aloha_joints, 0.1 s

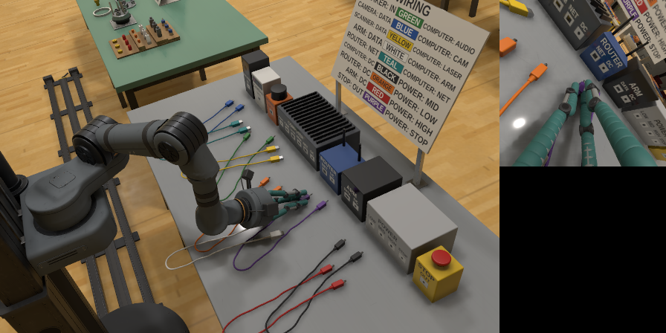R joints -27 82 64 117 -42 -78 110, 640 -125 20, 89 16 -42, 41 7 91, 16. Torso joints 708. Base. Camera 241 -920 963, 23 70 -67, 90 -42 -12
[-0.478, 1.426, 1.125, 2.050, -0.728, -1.361, 1.927, 0.12, 0.708, 0.000, 0.000, 0.000]

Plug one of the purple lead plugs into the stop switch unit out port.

[-0.474, 1.424, 1.108, 2.059, -0.735, -1.357, 1.933, 0.05, 0.708, 0.000, 0.000, 0.000]
